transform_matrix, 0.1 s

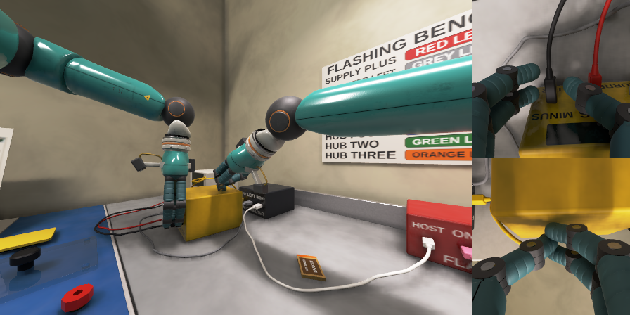R 490 324 119, 23 79 -57, -96 28 0, 0, tips 0 -3 144, 12 3 145, -12 3 146. L 371 372 54, -6 0 -100, 49 87 -3, 21, tips 0 20 145, 12 -18 146, -12 -18 146. Base. Head 36 0. Camera 171 53 187, 81 59 0, 59 -81 0
right matrix: -0.163 -0.959 0.231 0.490 -0.544 0.283 0.790 0.324 -0.823 0.003 -0.568 0.119; gripper: 0.000; thumb: 0.000 -0.003 0.144; index: 0.012 0.003 0.145; middle: -0.012 0.003 0.146
left matrix: -0.867 0.494 -0.063 0.371 0.495 0.869 0.001 0.372 0.055 -0.031 -0.998 0.054; gripper: 0.021; thumb: 0.000 0.020 0.145; index: 0.012 -0.018 0.146; middle: -0.012 -0.018 0.146
base: 0.000 0.000 0.000
head: 0.629 0.000

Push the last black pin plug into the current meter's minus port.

right matrix: -0.166 -0.959 0.231 0.491 -0.549 0.284 0.786 0.323 -0.819 0.003 -0.574 0.115; thumb: 0.000 0.006 0.139; index: 0.012 -0.003 0.142; middle: -0.012 -0.006 0.142
left matrix: -0.867 0.494 -0.063 0.371 0.495 0.869 0.000 0.372 0.055 -0.031 -0.998 0.062
head: 0.627 0.000
